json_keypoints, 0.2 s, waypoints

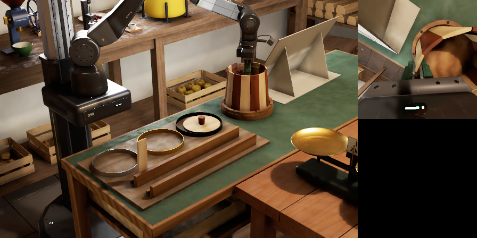R 464 495 124, -5 7 -100, 63 -77 -8, 23. Base. Camera 1838 -976 936, -70 56 -45, 64 77 -4
{"arm": {"points": [469.3, 487.1, 244.1, 450.0, 511.9, 126.3, 477.2, 478.5, 122.7]}, "base": [0.0, 0.0, 0.000]}

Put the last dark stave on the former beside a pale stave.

{"arm": {"points": [469.4, 487.4, 243.9, 447.5, 514.7, 126.4, 479.5, 475.5, 122.3]}, "base": [-0.1, 0.1, 0.000]}
